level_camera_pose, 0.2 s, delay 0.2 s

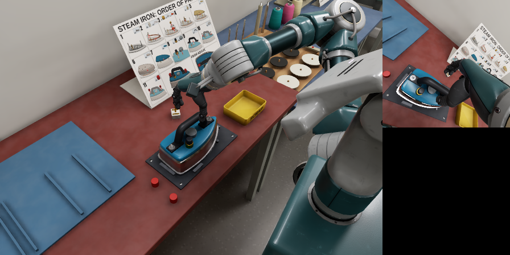R -1 536 573, 0 100 0, -73 0 68, 68, tips 15 7 124, 23 88 125, 6 91 125, -10 40 66, -22 39 60. Base. Camera 707, 0 72 69, 100 0 0
R500634393500600500427500568068t500500500i500500500m500500500r500500500l500500500 B500500500

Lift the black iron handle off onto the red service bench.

R500637393500600500428500569048t500508500i500490500m500487500l501500499
